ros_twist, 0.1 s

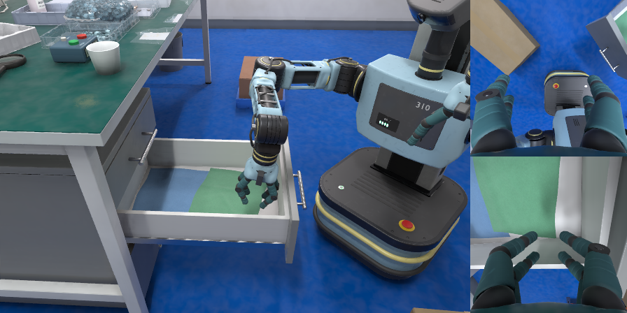R 553 -159 442, 8 -10 -99, -60 79 -13, 32, tips 18 -24 132, 19 24 131, -19 23 131, -19 -23 131. L 386 183 699, 0 0 -100, 0 -100 0, 112, tips 19 66 131, 19 -66 131, -19 -66 131, -19 66 131. Camera 1017 280 1059, -53 -59 -60, -74 67 0

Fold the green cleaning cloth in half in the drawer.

right_twist: {linear: {x: 0.011, y: -0.009, z: -0.075}, angular: {x: 0.23, y: 0.19, z: -0.13}}
right_gripper: {position: 0.032}
right_thumb: {thumb_x: 0.000, thumb_y: 0.000, thumb_z: 0.000}
right_index: {index_x: 0.000, index_y: 0.000, index_z: 0.000}
right_middle: {middle_x: 0.000, middle_y: 0.000, middle_z: 0.000}
right_ring: {ring_x: 0.000, ring_y: 0.000, ring_z: 0.000}
left_twist: {linear: {x: 0.000, y: 0.000, z: 0.000}, angular: {x: 0.00, y: 0.00, z: 0.00}}
left_gripper: {position: 0.112}
left_thumb: {thumb_x: 0.000, thumb_y: 0.000, thumb_z: 0.000}
left_index: {index_x: 0.000, index_y: 0.000, index_z: 0.000}
left_middle: {middle_x: 0.000, middle_y: 0.000, middle_z: 0.000}
left_ring: {ring_x: 0.000, ring_y: 0.000, ring_z: 0.000}
